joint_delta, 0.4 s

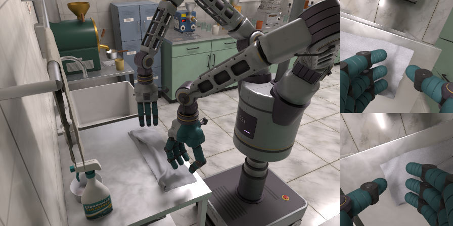R joints 2 40 -4 105 -29 37 -53, 654 -251 949, -1 0 -100, 31 95 0, 38, tips 0 -34 232, 37 32 234, 0 32 235, -37 32 235. L joints 24 47 34 109 -63 52 -20, 633 162 948, -1 0 -100, -31 95 0, 38, tips 0 35 232, 37 -32 235, 0 -32 235, -37 -32 235. Torso joints 178. Camera 1034 856 1695, -36 -78 -52, -91 42 0

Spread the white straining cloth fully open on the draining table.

R467503454506537478641499t500500500i500501501m500500500r500500500 L482489471511503473669501t500500500i500500500m500499500r500500500 T499
